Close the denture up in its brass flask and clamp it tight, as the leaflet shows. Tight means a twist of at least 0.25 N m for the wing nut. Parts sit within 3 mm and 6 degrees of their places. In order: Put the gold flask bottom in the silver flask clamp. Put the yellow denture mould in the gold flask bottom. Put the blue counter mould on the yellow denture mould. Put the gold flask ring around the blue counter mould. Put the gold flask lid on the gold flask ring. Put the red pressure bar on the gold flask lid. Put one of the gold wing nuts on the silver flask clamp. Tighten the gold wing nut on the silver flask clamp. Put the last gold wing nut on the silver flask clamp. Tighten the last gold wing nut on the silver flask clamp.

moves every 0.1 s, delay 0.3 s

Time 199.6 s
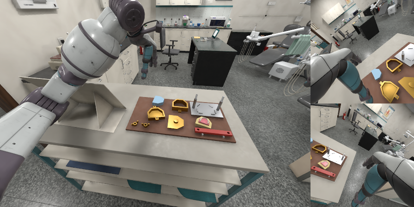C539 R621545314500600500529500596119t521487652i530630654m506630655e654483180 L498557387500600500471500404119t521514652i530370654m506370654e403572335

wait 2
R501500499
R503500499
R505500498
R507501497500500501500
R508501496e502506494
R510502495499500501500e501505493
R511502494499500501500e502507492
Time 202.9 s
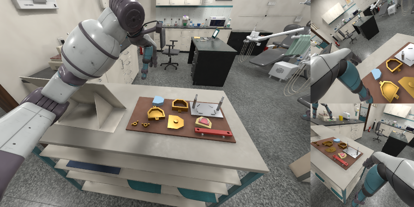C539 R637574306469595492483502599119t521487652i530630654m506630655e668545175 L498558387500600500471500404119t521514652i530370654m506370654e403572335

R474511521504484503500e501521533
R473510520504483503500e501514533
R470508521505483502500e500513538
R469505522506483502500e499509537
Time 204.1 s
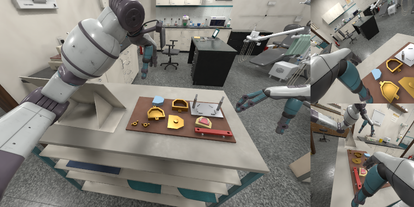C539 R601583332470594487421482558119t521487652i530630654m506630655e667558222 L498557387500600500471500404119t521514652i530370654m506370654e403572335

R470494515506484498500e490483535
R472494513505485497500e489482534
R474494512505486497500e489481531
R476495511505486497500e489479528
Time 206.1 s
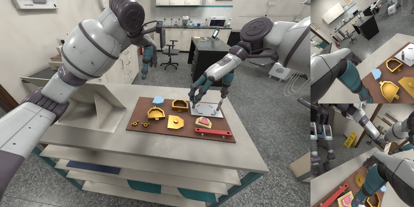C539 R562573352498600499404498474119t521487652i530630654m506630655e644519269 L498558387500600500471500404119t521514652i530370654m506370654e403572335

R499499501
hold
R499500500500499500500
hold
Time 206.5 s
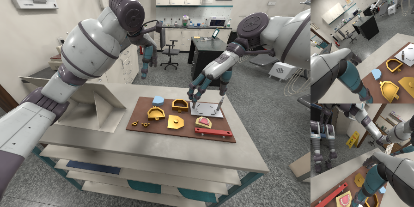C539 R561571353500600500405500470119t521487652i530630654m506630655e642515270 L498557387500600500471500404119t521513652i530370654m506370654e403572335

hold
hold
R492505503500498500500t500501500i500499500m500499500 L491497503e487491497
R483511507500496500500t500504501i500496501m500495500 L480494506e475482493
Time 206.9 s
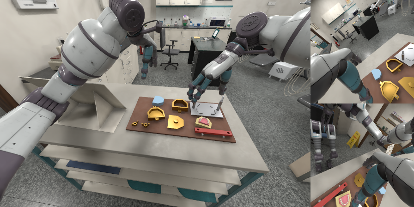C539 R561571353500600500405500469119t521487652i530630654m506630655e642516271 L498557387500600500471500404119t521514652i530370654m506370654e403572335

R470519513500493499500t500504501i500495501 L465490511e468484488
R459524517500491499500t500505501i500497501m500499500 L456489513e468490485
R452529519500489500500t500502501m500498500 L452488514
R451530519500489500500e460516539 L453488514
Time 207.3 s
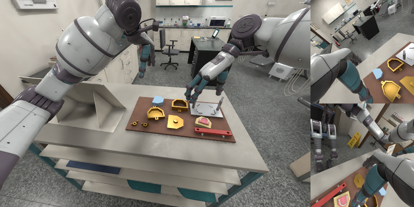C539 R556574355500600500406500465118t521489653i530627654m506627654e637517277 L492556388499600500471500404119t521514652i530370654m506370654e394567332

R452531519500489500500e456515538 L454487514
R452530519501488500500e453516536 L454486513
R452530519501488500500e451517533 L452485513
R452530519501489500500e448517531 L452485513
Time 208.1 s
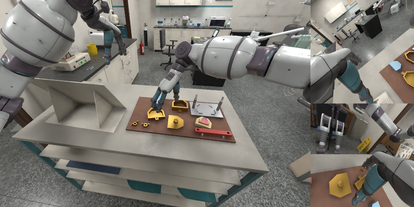C539 R516600371500600499423499436113t522491653i530625655m506624654e598532308 L453545400500600500471500404119t521514652i530370654m506370654e373560319

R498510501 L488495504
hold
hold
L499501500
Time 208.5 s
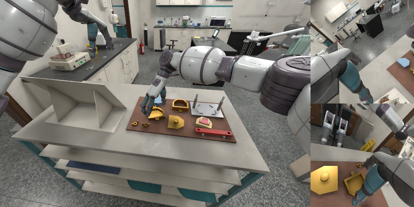C539 R506609375500600499429499430113t522491653i530625655m506624654e588537312 L439540405500600500471500404119t521514652i530370654m506370654e370557316

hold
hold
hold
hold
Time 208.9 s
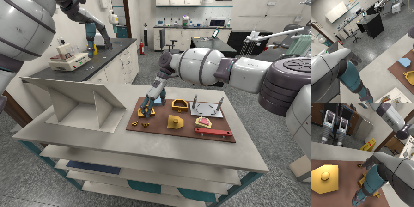C539 R506609375500600500429500430113t522491653i530625655m506624654e588537312 L438540405500600500471500404119t521514652i530370654m506370654e369558316

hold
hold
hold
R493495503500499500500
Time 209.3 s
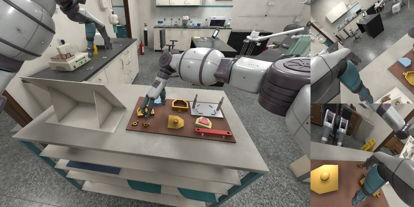C539 R506609375500600500429500430113t522491653i530625655m506624654e588537312 L438540405500600500471500404119t521514652i530370654m506370654e369558316

R485491506500498500500
R470493511500496500500
R461499514500494499500
R466506511500495499500e458516509
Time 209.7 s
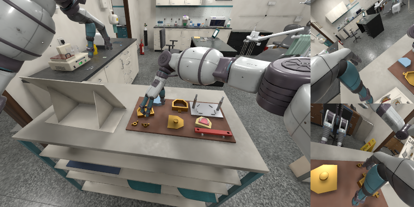C539 R503607376499600500430500429113t522491653i530625655m506624654e585537313 L438540405500600500471500404119t521514652i530370654m506370654e369558316

R481510507e477519504
R495508503501499500500e493513501
hold
hold
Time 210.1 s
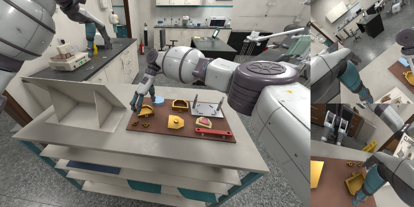C539 R491609381500600499434499425113t522491653i530625655m506624654e570543316 L438541405500600500471500404119t521514652i530370654m506370654e370557316

hold
hold
hold
R500501500
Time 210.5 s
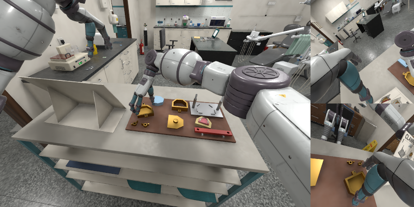C539 R490609381500600500435500424113t522491653i530625655m506624654e568544316 L438540405500600500471500404119t521514652i530370654m506370654e369557316

R500501500
hold
hold
R499505499
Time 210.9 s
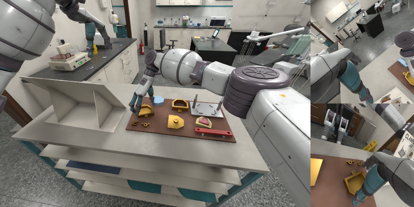C539 R490609381500600500435500424113t522491653i530625655m506624654e568544316 L438540405500600500471500404119t521514652i530370654m506370654e369557316

R499511498e501512499
R500515498e501519499
R500516499
R500514500
R499509500
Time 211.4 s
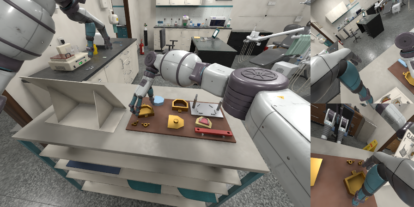C539 R490613380500600500435500424113t522491653i530625655m506624654e569549316 L438540405500600500471500404119t521514652i530370654m506370654e369557316

R499505499
hold
hold
hold
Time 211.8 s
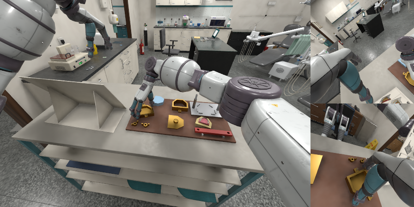C539 R489618380500600500435500424113t522491653i530625655m506624654e568552316 L438540405500600500471500404119t521514652i530370654m506370654e369557316

hold
hold
R501500500
hold
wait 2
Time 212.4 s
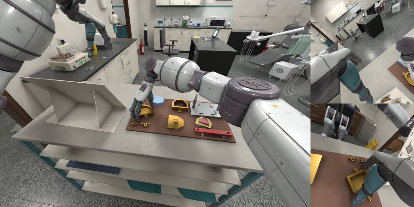C539 R490618380500600500435500424113t522491653i530625655m506624654e569552316 L438540405500600500471500404119t521514652i530370654m506370654e369557316

Rt500502500i500498500m500496500
Rt500504500i500496500m500495500
Rm500495500
Rt500504499i500497499m500495500
Rt500504500i500497500m500495500
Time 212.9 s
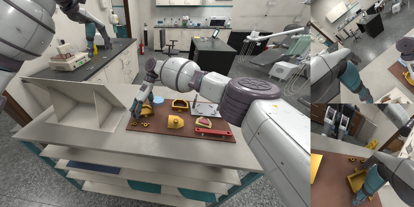C539 R490618380500600500435500424107t522494654i530622655m506621654e569552316 L438540405500600500471500404119t521514652i530370654m506370654e369557316

Rt500504500i500496500m500495500
Rt500499500i500495500m500495500
Rt500499500m500499500
Ri500496500m500501500
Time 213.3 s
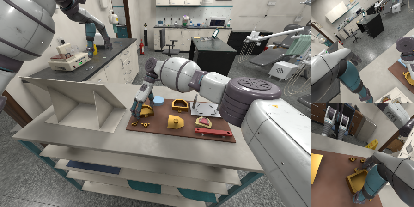C539 R490618380500600500435500424099t522498653i530618655m506615654e569552316 L438540405500600500471500404119t521514652i530370654m506370654e369557316

Ri500496500m500501500
Ri500496500
Rt500508501m500497500
Rt500524502i500488501m500492500
Rt501538500i499479500m500487499
Rt502540499i499477499m500486499
R499498500t502539498i498478499m501484499
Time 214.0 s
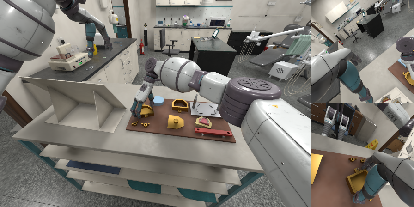C539 R490618380500600500435500424093t521499653i530610655m506614654e569552316 L438540405500600500471500404119t521514652i530370654m506370654e369558316

R499493499i498479498
R498484499m503483498
R498471500
R503459500500501500500e506478500 L500499499
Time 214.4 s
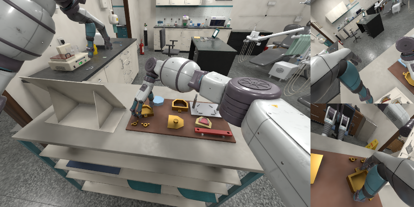C539 R490617380500600500435500424088t522502654i532606655m503615655e569552316 L438540405500600500471500404119t521514652i530370654m506370654e369557316

R512452500500502500500e513473499
R527455501500503500500e524476496
R543466502500505500500e536482492
R555478503500506500500e543488489
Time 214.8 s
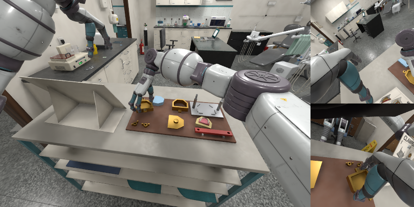C539 R491602380500600500434500425087t522502654i532605655m503615655e572544316 L438540405500600500471500404119t521514652i530370654m506370654e369557316

R560484504500506501500e544492488
R560487503499506501500e542495486
R560488502499507500500e540495485
R560487501500507499500t501537497i496481498m504482498e538494484
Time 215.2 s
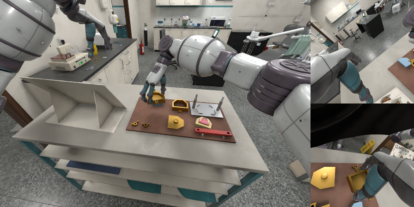C539 R512592381500600501428500430087t522502654i532605655m503615655e589538311 L438540405500600500471500404119t521514652i530370654m506370654e369558316

R560489500500507500500e537495482
R560488501500507500500e533495483
R559487504500507500500e528494484
R558488504500506500500e523493487
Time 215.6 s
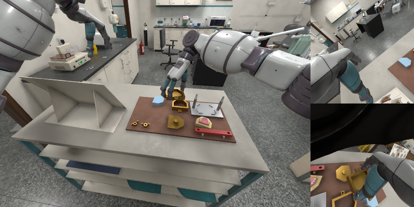C539 R538587382500600500421500438088t522502654i532605655m503615655e606536304 L438540405500600500471500404119t521514652i530370654m506370654e369557316

R558488504500506499500e521493486
R557495502500506499500e520498487
R551509501500506499500e518505488
R539525502500505499500e513512491
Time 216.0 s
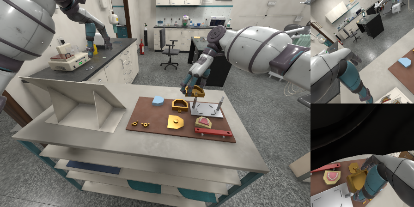C539 R564583383499600500416500446088t522502654i531605655m503615655e617534297 L438540405500600500471500404119t521514652i530370654m506370654e369557316

R523537502t500538497m505482498e507517496
R509544501500501500500e503520499
R502545501e500521500
R500538500e499518501
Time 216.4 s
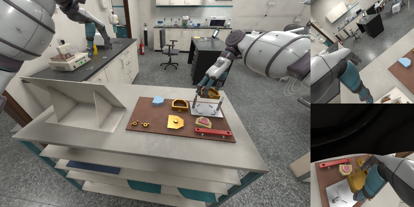C539 R580592384500600500412500452088t522502654i532605655m503615655e622539294 L438540405500600500471500404119t521514652i530370654m506370654e369557316

R499528500e498513501
R499516500
R499504500
hold
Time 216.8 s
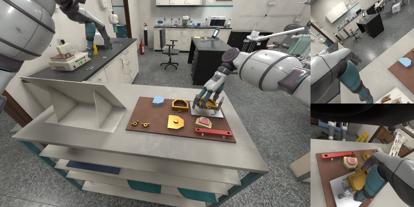C539 R581609384500600500412499452088t521502654i532605655m504615655e622547294 L438540405500600500471500404119t521514652i530370654m506370654e369558316

hold
hold
hold
R501499499500499500500
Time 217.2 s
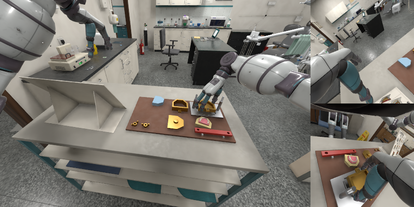C539 R581611384500600500412500452088t521502654i532605655m504615655e622548294 L438540405500600500471500404119t521514652i530370654m506370654e369558316

R503500498500497500500t502537498i495481498m506481498
hold
R500500499
R500503499
R500506498
R500505499
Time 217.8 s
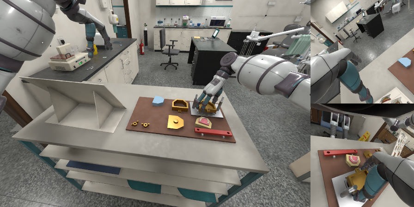C539 R582612384500600500413500450088t521502654i531605655m504615655e622548294 L438540405500600500471500404119t521514652i530370654m506370654e369558316

R500503499
R500502499
hold
hold
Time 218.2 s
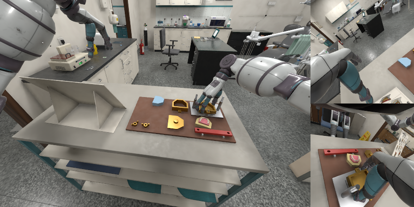C539 R582614384500600500413500450088t521502654i531605655m504615655e622550294 L438540405500600500471500404119t521514652i530370654m506370654e369558316

R500500500t501519501i498490500m502491500
R499500499t501500500i500500501m500499500
Rt500499500i500501500m500501500
hold
R500500500t500501500i499501499m501501500
Rt500501500i499502500m501501500
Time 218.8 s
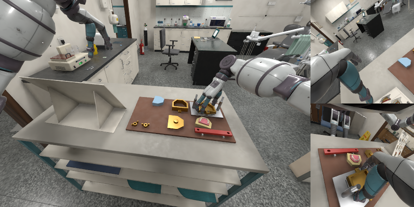C539 R582615384500600500413500450091t521500653i532606656m503615655e622550294 L438540405500600500471500404119t521514652i530370654m506370654e369558316

Rt500497500i500506500m501505500
Rt501494500i499512500m501507500
Rt501493500i499513499m502506500
Rt501498500i499507499m501501500
R500495500t500502500m501498500
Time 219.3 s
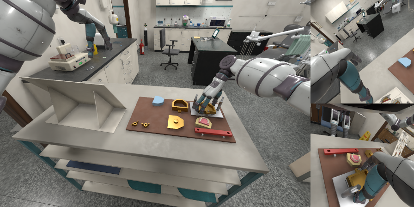C539 R582615384500600500413500450102t521495653i531614655m504621655e622550294 L438540405500600500471500404119t521514652i530370654m506370654e369558316

R500487500
R501481499e503488499
R501480499m500499500
R500484499
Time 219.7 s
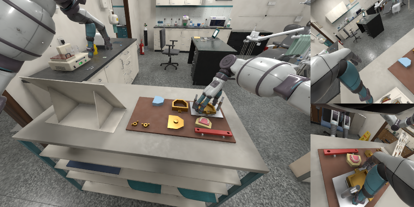C539 R582612384500600500414500450106t521494653i530621654m506622655e622549294 L438540405500600500471500404119t521514652i530370654m506370654e369558316

hold
hold
hold
R500500501
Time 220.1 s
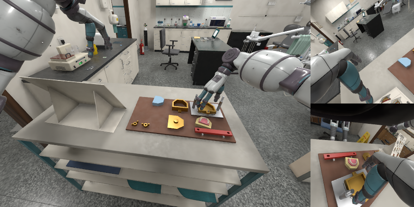C539 R582606383500600500413500450106t521495653i530621654m506621655e623545293 L438540405500600500471500404119t521514652i530370654m506370654e369558316

hold
Rt500499500i498502500m500492499
Rt500497500i496505500m500466491
Rt500494499i493507499m501442466
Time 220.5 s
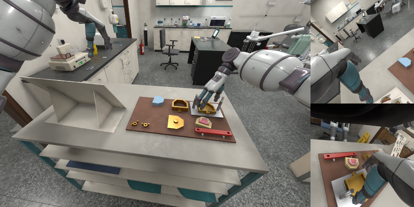C539 R582606383500600500414500450106t521495653i530621654m506621655e623545293 L438540405500600500471500404119t521514652i530370654m506370654e369557316

Rt500493499i493506499m502447446
Rm501471456
Rm500494477
Rm501498490
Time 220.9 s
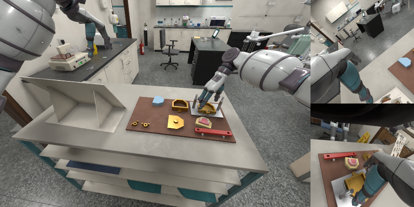C539 R582606383500600500413500450086t521489652i524628653m507563620e623545293 L438540405500600500471500404119t521514652i530370654m506370654e369557316

Rm501499494
hold
hold
hold
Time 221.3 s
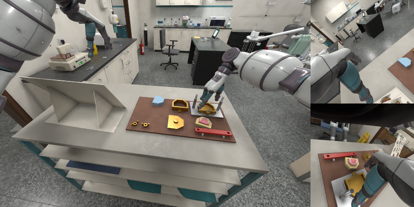C539 R582606383500600500413500450085t521486652i522628653m508555594e623545293 L438540405500600500471500404119t521514652i530370654m506370654e369557316

hold
R500490500t500506501i500499500
R500478500t500509501i500496501
R500463499500502500500t500511501i500493501e503481498
R500456497500505500500t500510501i500494500e507477495
R499458494500516500500t500510500i500494499e520479483
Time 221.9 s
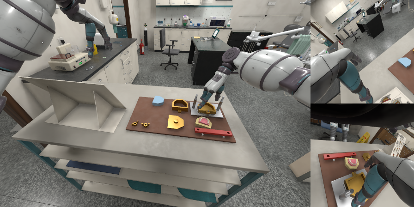C539 R582603383500600500413500450079t521490653i522625654m509554593e623543293 L438540405500600500471500404119t521514652i530370654m506370654e369557316

R496469489500527500500t500511500i500497498e532485473
R496484487501533500500t500511500e539492464
R496496487501534501500t500510496i499496499e538498462
R496505487501535502500t501511488i499493500e536498460
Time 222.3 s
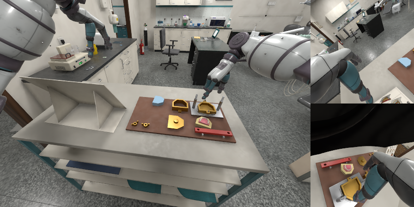C539 R582586382501600500406501465060t521503653i522613657m509554593e631535286 L438540405500600500471500404119t521514652i530370654m506370654e369557316

R495507488502535502500t502509485i500490496
R494507488502535502500t501503493i501490490
R494508487502535502500t501501496i501494492e524491465
R494507488502534501500t500501497i501497492e520485467
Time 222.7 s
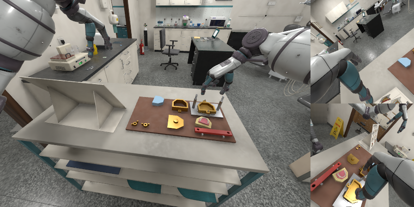C539 R579585377502600501401501515042t522519646i521607655m509554593e645533271 L438540405500600500471500404119t521514652i530370654m506370654e369557316

R494508488502534501500i501498496e515482472
R495508489502532502500t500505497i500496501m500500499e511481476
R495505489502530502500t500500499i500500499m499500500
R496506489502529501500t500500501i500499499
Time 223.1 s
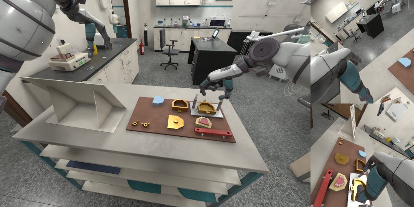C539 R577587371502600501421500561034t523521638i523597644m509554593e653526258 L438540405500600500471500404119t521514652i530370654m506370654e369557316

R495507489501528500500t500505500i501493497m500500498e504498492
R495508489501528500500t501512499i502487497m501499496e505516497
R495509489501531501500t501512498i502487497e504520501
R496510489502533501500t501507498i501494498m500500496
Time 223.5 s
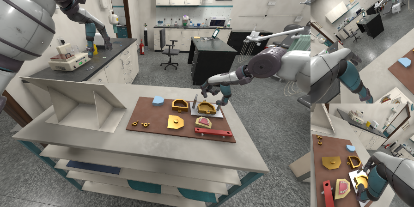C539 R575590367501600503455498589031t523523637i523595643m508554593e656521252 L438540405500600500471500404119t521514652i530370654m506370654e369558316

R495517488502534500500t500489501i499511499m500501504
R495524489502533500500t500495498i500505496
R496537492501523500500t500494498i500505496e491517519
R498544497500511499500t500496499i500504498e493518515 Le499498499
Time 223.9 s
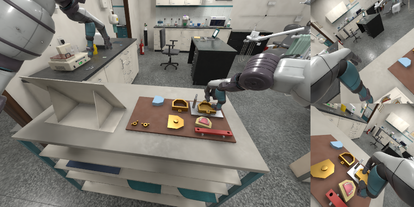C539 R573594362500600504499496600013t524535635i525582639m509554588e656527254 L438540405500600500471500404119t521514652i530370654m506370654e369557316

R500539500t500493503i499506503e495517510
R500526501e498512505
R500514500
R499504500
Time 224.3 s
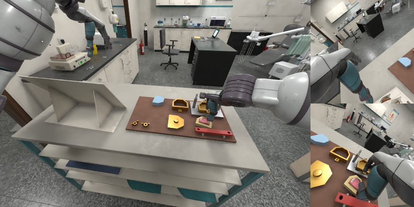C539 R572609359501600505527495596027t524525635i525592636m509554593e653534259 L438540405500600500471500404119t521514652i530370654m506370654e369557316

hold
hold
R500507500
R500513500
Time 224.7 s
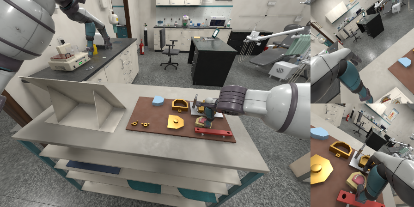C539 R572614360501600505527495596033t524521637i524594639m509554593e653536260 L438540405500600500471500404119t521514652i530370654m506370654e369557316

R500514499
R500511499
hold
R500503500
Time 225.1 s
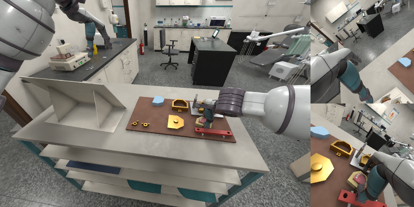C539 R572617360501600505527495596033t524521637i524594639m509554593e653539261 L438540405500600500471500404119t521514652i530370654m506370654e369557316

hold
Rt500500501
Rt500502497i500499497
Rt501505497i501496496
